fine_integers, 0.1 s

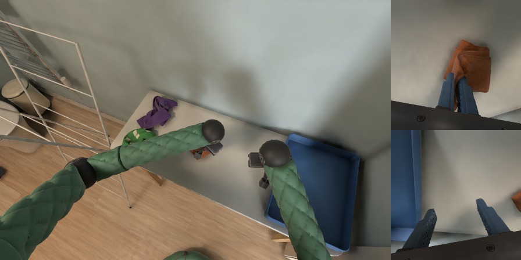R 696 -98 165, 18 8 -98, -39 92 0, 66. L 702 134 104, 7 17 -98, 40 90 18, 7. Base. Camera 368 -44 953, 41 27 -87, 43 -90 -8
69615,-9811,16545,-5832,28861,559,6568,70241,13357,10365,6361,30244,2755,675,0,0,0

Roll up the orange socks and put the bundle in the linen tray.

69617,-9791,16548,-5833,28857,558,6568,69787,12462,9020,6535,30077,3277,705,-2,2,3
